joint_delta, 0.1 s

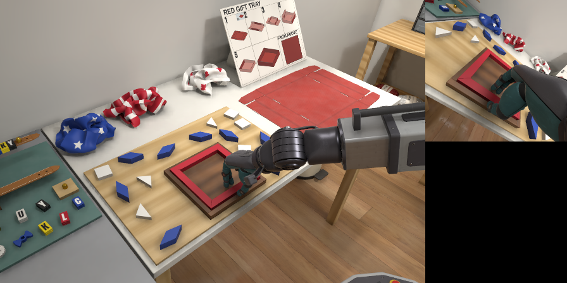R joints -52 72 58 -33 -45 60, 476 448 841, 2 4 -100, 98 19 2, 25, tips 15 27 122, 24 68 123, 7 67 122, -8 31 77, -18 32 68. Torso joints 701. Base. Camera -9 816 1492, 66 -40 -64, -49 -87 4

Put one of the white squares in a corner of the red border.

R500508497503491497500t500500500i500501500m500501500r500500501l500500502
